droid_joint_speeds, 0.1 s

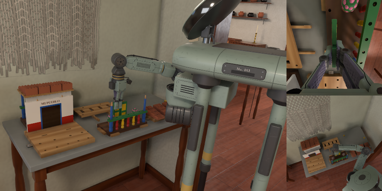R joints 74 101 -72 121 109 -100 -19, 606 -75 95, 0 0 -100, -94 34 0, 7. Torso joints 552. Base. Camera -108 941 590, 45 -83 -33, -86 -50 7

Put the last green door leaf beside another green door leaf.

[0.01, -0.04, -0.04, 0.03, -0.05, 0.02, 0.01, 1.00, 0.000, 0.000, 0.000, 0.00]
